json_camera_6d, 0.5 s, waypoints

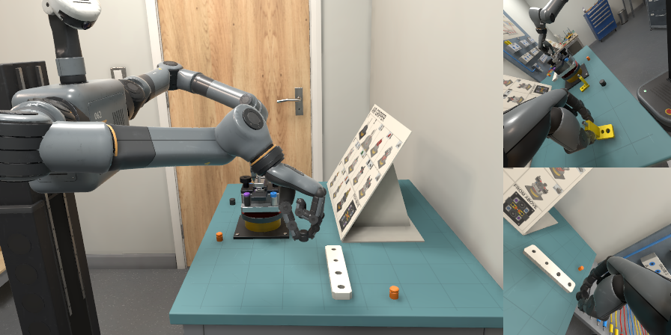R 97 119 773, 4 99 11, 99 -3 -11, 3, tips 17 33 123, 25 59 125, 6 45 64, -14 43 56. L 16 26 1389, 6 96 27, -5 -27 96, 2, tips 15 -34 123, 25 -61 124, 6 -44 67, -13 -40 59. Base. Camera 467, -6 -96 -28
{"right": {"position": [0.097, 0.119, 0.773], "rotation": [0.101, -0.111, 0.989, 0.994, -0.033, -0.105], "gripper": 0.003, "thumb": [0.017, 0.033, 0.123], "index": [0.025, 0.059, 0.125], "middle": [0.006, 0.045, 0.064], "ring": [-0.014, 0.043, 0.056]}, "left": {"position": [0.016, 0.026, 1.389], "rotation": [-0.997, 0.073, -0.034, -0.053, -0.270, 0.961], "gripper": 0.002, "thumb": [0.015, -0.034, 0.123], "index": [0.025, -0.061, 0.124], "middle": [0.006, -0.044, 0.067], "ring": [-0.013, -0.040, 0.059]}, "base": [0.000, 0.000, 0.000]}

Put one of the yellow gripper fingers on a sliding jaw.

{"right": {"position": [0.097, 0.118, 0.772], "rotation": [0.101, -0.111, 0.989, 0.994, -0.033, -0.105], "gripper": 0.000, "thumb": [0.023, 0.053, 0.116], "index": [0.024, 0.041, 0.116], "middle": [0.006, 0.045, 0.064], "ring": [-0.013, 0.043, 0.056]}, "left": {"position": [0.012, -0.032, 1.341], "rotation": [-0.958, 0.136, -0.252, -0.279, -0.248, 0.928], "gripper": 0.000, "thumb": [0.020, -0.050, 0.118], "index": [0.023, -0.044, 0.118], "middle": [0.006, -0.045, 0.063], "ring": [-0.013, -0.041, 0.058]}, "base": [0.000, 0.000, -0.001]}
